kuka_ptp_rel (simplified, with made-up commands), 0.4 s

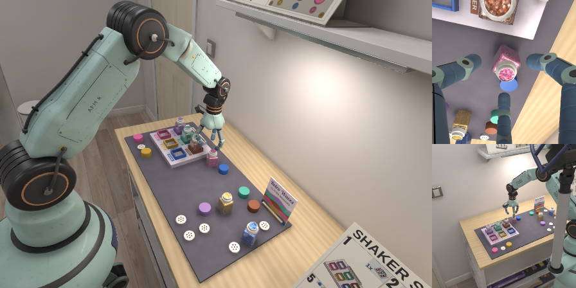R joints -14 36 90 -1 49 33, 533 138 117, 0 0 -100, 95 -31 0, 62, tips 0 -39 147, 34 19 147, -34 20 146. Torso joints 315. Base. Camera 89 -485 685, 49 64 -60, 84 -54 10

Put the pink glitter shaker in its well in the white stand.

PTP_REL {A1 1.49, A2 0.05, A3 0.20, A4 0.18, A5 -0.15, A6 -0.61}
GRIP(61.8)
